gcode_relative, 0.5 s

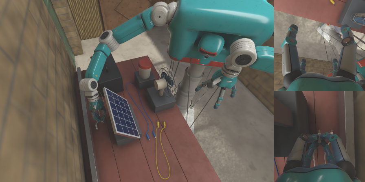R 474 -511 73, 42 31 -86, -21 -88 -42, 9, tips 0 -11 122, 11 0 123, 0 12 123, -11 0 123. L 354 15 325, 0 0 -100, 0 -100 0, 126, tips 0 73 123, 73 0 123, 0 -73 123, -73 0 123. Base. Camera 797 -224 848, -58 -14 -80, -22 97 -1

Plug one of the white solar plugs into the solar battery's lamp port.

T1 G91 G1 X-56.0 Y-17.8 Z68.7 A6.4 B-5.0 C-9.0 S0.0
T1 M100 (thumb) 0.0 0.9 -0.9
T1 M100 (index) -1.0 0.0 -1.0
T1 M100 (middle) 0.0 -1.0 -1.0
T1 M100 (ring) 0.5 0.0 -1.0
